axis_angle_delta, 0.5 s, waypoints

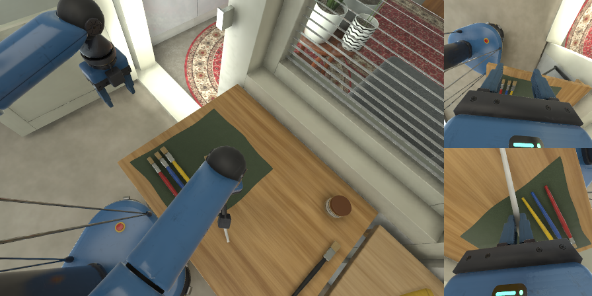R 426 -114 65, 0 -1 -100, -90 44 0, 12. L 375 259 160, 0 0 -100, 100 9 0, 60. Base. Camera 293 -200 679, 35 27 -90, 76 -65 9

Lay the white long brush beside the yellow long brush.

right position: -0.5 8.2 -0.4; rotation: 0.03 0.01 1.00 19.9; gripper: 0.9
left position: 0.0 0.0 0.0; rotation: -0.61 -0.25 0.75 0.1
